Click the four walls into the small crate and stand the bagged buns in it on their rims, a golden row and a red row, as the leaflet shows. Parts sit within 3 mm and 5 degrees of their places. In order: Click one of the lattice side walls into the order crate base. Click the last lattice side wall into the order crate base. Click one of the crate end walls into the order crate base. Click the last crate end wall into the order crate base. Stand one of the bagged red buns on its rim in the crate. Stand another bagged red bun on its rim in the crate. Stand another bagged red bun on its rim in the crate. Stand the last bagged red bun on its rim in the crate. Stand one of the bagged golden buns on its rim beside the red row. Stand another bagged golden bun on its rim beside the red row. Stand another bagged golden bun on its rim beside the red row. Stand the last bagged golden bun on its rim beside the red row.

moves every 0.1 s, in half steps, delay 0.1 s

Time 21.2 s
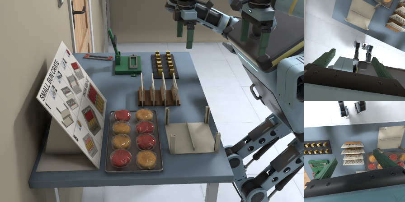C530 R533623572500600500522500402110e531604641 L580604514500600500478500597110e631576463

hold
B500497500
B501491502
B502482503
B503476504
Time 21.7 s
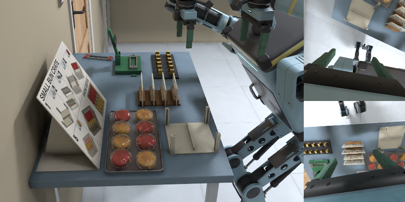C530 R532623574500600500523500403110e530604642 L579605516500600500477500597110e631576464

B504473504
B503474504
B502480503
B501488502
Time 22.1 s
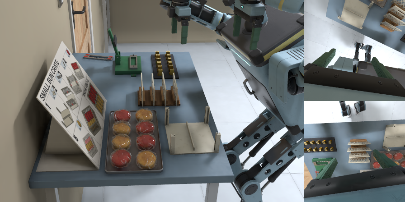C530 R528623584500600500524500403110e525604651 L576604527500600500476500597110e628576475

hold
hold
hold
hold
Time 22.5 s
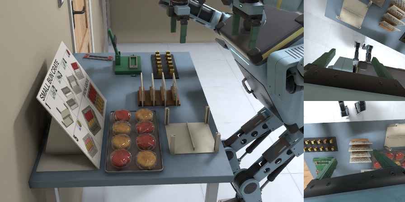C530 R528623585500600500524500403110e524604654 L576604528500600500476500597110e628576478

hold
hold
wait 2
L498500499
L491504495500498504500
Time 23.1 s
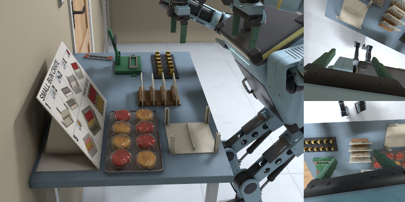C530 R528623585500600500524500403110e524604653 L576604528500600500476500597110e628576477

L479508489499498511500e508502498
L467512480496498516500e513502498
L459516471496498520500e515504497
L447518463493498526500e521506495
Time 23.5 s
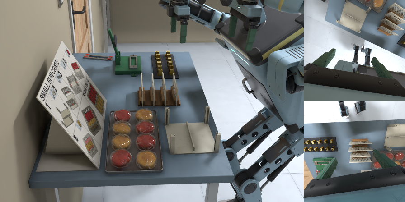C530 R528623585500600500524500403110e524604653 L571606526493600499475499597110e629576477

L438516451490498531500e524506493
L433514442488500535500e525508491
L429512433485502537500e531512489
L428510426480506542500e532514490
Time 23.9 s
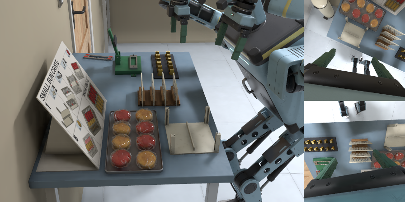C530 R528623585500600500524500403110e524603653 L558610516471596493474500597110e634577475

L431506421476510541500e536516487
L437502419471516541500e536518487
L442498422466520539500e536520487
L448496427462522537500e534522486
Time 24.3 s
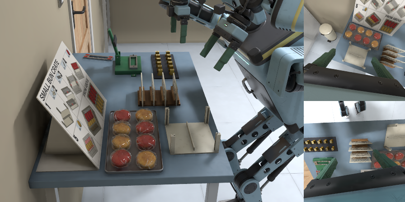C530 R528623585500600500524500403110e524604653 L543611499444580481480509598110e641581473

L456496438461526536500e534524486
L464498449460532533500e535526485
L471500464460534529500e533528486
L479504480460534524500e529528488
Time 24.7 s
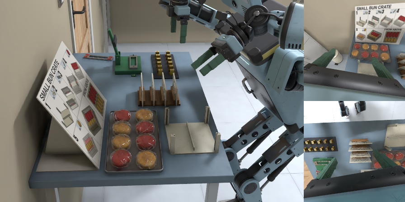C530 R528623585500600500524500403110e524603653 L533611485421556475494533594110e648586470

L485510494459536521500e526528489
L492514507463538519500e524526488
L498518517465536515500e522524489
L501520523468534513500e516524491
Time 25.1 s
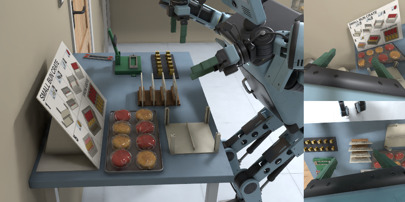C530 R528623585500600500524500403110e524603653 L530613483408536486511560579110e654592467

L504522527474532511500e515522492
L506520528477528508500e513520493
L508518527481524506500e510516494
L508516523486520506500e507512495
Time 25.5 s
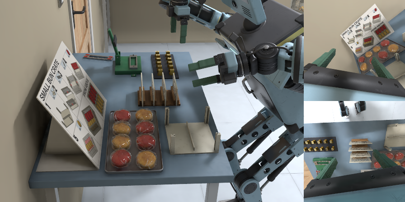C530 R528623585500600500524500403110e524604653 L531617489404526502522576561110e657597465

L507512517491514504500
L503508511495508502500
L500504504
hold
